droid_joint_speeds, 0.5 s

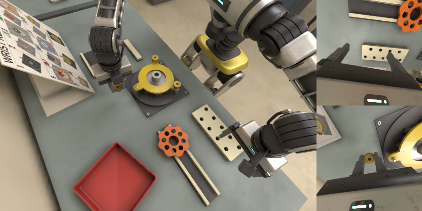R joints 96 -3 -103 59 -77 82 -31, 502 51 79, -1 0 -100, -100 -2 1, 28. L joints -34 70 51 125 -95 112 -160, 269 435 116, 0 0 -100, 0 -100 0, 110. Torso joints 364. Base. Camera 547 384 566, -27 -37 -89, -89 45 8

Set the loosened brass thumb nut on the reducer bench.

[-0.15, -0.03, -0.11, -0.04, -0.08, -0.17, 0.61, 1.00, 0.00, 0.00, 0.00, 0.00, 0.00, 0.00, 0.00, 0.00, 0.000, 0.000, 0.000, 0.000]
